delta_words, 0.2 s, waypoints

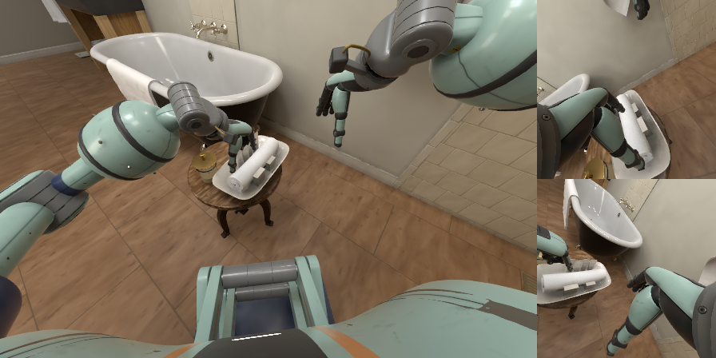R 137 231 353, 0 100 0, -10 0 99, 96, tips 15 -12 123, 21 106 124, 4 106 125, -13 107 122. L -70 350 375, 0 100 1, -50 1 -87, 62, tips 15 6 124, 15 -100 126, 6 -44 74, -10 -40 66. Camera 1002, 0 77 64, 100 0 0

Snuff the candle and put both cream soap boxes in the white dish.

R right 0 tipaway 0 L left 7 up 12 near 13 cw 1 close 1t500500500i500500500m500500499r500500500
